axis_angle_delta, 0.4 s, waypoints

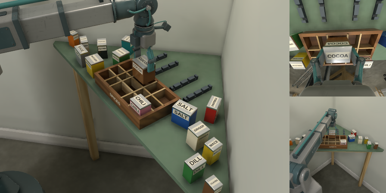R 660 295 119, 0 0 -100, 69 -72 0, 69. Camera 782 -543 711, -11 74 -66, 99 14 0

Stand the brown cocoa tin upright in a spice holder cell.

position: 0.0 0.1 -0.5; rotation: 0.27 -0.95 0.14 0.1; gripper: 6.0
